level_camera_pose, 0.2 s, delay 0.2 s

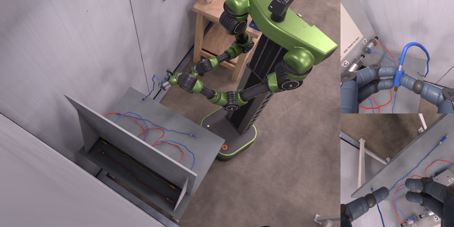R 77 1629 974, -41 81 -42, 39 -26 -88, 24, tips 0 -21 130, 12 20 130, -12 20 131. L -97 1349 828, -81 58 8, 25 23 94, 5, tips 0 11 127, 12 -10 130, -12 -12 131. Base. Camera 2692, -3 91 42, 100 3 0
R519907493459581458539474412024t500500500i500500500m500500500 L476837457419558508525523594005t500500500i500500500m500500500 B500500500

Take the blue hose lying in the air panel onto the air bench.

Rt500499500 L498851445423563507526522594000t500483490i500521482m500514492
